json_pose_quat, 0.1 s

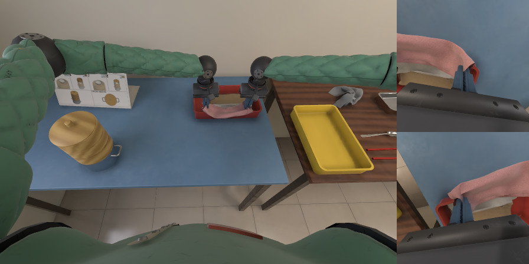R 721 -234 126, 0 6 -100, -1 100 6, 2. L 720 -37 130, 0 -5 -100, -1 100 -5, 2. Base. Head 0 55. Camera 138 -3 753, 57 0 -82, 0 -100 0
{"right": {"position": [0.721, -0.234, 0.126], "rotation": [0.002, 0.003, -1.000, -0.028], "gripper": 0.002}, "left": {"position": [0.720, -0.037, 0.130], "rotation": [0.003, 0.004, -1.000, 0.025], "gripper": 0.002}, "base": [0.000, 0.000, 0.000], "head": [0.002, 0.959]}

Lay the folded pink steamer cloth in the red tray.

{"right": {"position": [0.752, -0.237, 0.127], "rotation": [-0.002, 0.008, -1.000, -0.024], "gripper": 0.000}, "left": {"position": [0.752, -0.041, 0.129], "rotation": [-0.001, 0.009, -1.000, 0.020]}}
